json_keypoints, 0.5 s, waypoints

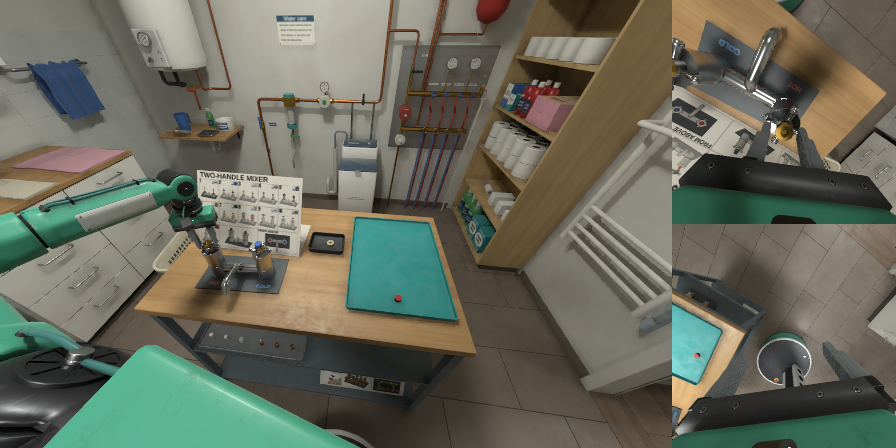R 420 -421 1142, 0 0 -100, -57 -82 0, 110. L 468 595 977, 0 0 -100, -59 81 0, 38. Base. Camera 133 30 1486, 71 26 -65, 35 -94 0
{"right": {"points": [420.0, -421.0, 1262.0, 457.3, -367.4, 1142.2, 383.2, -474.2, 1141.9]}, "left": {"points": [468.5, 595.2, 1097.5, 451.1, 618.4, 977.5, 484.9, 571.8, 977.4]}, "base": [0.0, 0.0, 0.000]}

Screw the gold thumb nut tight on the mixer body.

{"right": {"points": [419.9, -420.9, 1262.2, 457.2, -367.2, 1142.4, 383.1, -474.0, 1142.0]}, "left": {"points": [467.9, 594.6, 1098.0, 439.4, 590.5, 977.9, 496.4, 599.1, 978.0]}, "base": [-0.1, 0.0, 0.000]}
